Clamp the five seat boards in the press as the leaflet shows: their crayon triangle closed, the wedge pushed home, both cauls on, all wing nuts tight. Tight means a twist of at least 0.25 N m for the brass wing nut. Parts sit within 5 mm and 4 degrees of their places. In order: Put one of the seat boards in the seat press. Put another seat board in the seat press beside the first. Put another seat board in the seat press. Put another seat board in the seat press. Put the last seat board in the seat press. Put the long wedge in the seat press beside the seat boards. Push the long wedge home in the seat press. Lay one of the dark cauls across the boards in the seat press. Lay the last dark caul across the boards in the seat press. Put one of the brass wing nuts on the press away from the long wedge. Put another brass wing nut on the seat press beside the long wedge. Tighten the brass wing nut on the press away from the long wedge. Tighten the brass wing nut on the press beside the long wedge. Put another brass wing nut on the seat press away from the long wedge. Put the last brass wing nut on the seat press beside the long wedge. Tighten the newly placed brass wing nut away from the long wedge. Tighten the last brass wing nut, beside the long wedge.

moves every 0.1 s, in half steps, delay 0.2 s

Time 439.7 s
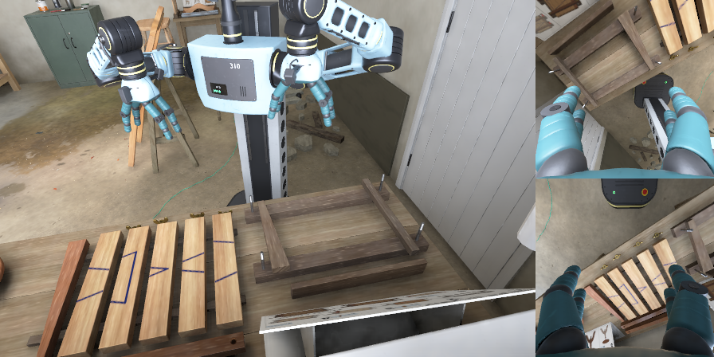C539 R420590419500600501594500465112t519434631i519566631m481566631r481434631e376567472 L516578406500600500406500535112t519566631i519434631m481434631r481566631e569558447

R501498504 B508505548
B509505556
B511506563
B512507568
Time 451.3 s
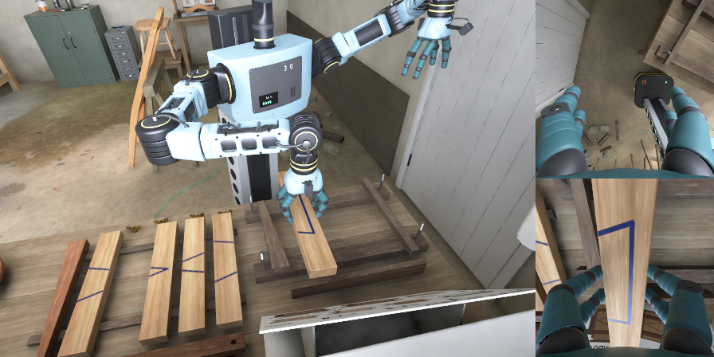C539 R517632382499600501598501519051t519467630i519534631m481534631r481467631e439580389 L610578471500600500417500444112t519566631i519434631m481434631r481566631e607558539

R619496566
R620496564
R621496559
R618502556
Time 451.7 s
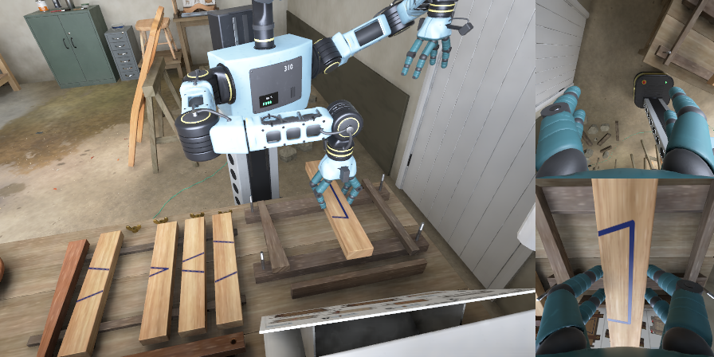C539 R538631393499600501598501519051t519467630i519534631m481534631r481467631e459579389 L610578471500600500417500444112t519566631i519434631m481434631r481566631e607558539

R609514552e610502556
R585528542e586508550
R552536526e550516534
R523530510e523514517
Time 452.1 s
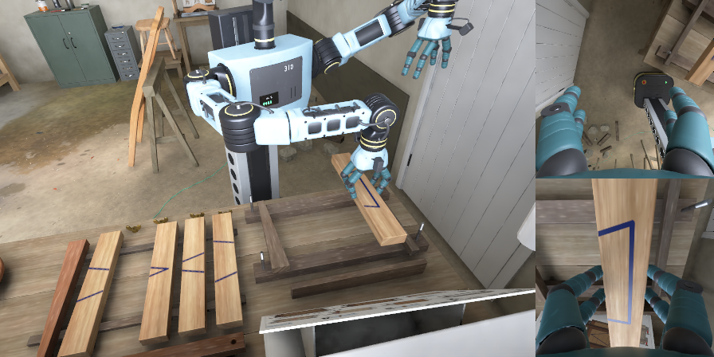C539 R558633403499600501598501519051t519467630i519534631m481534631r481467631e481580397 L610578471500600500417500444112t519566631i519434631m481434631r481566631e607558539

R505518503
hold
hold
hold
